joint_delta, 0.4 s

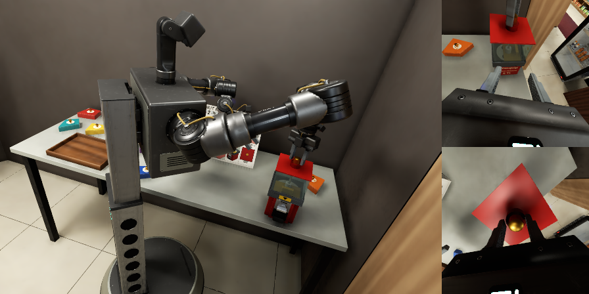R joints 119 25 -118 99 -72 24 142, 543 -221 292, 0 -1 -100, 32 -95 1, 41. L joints 78 16 -73 136 -70 -42 -48, 419 -67 290, 39 -72 -57, -88 -48 0, 57. Torso joints 761. Base. Camera -173 -840 841, 42 74 -52, 90 -42 13

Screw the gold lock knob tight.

R525498504496486526496499 L501500499502499499503500 B500500500
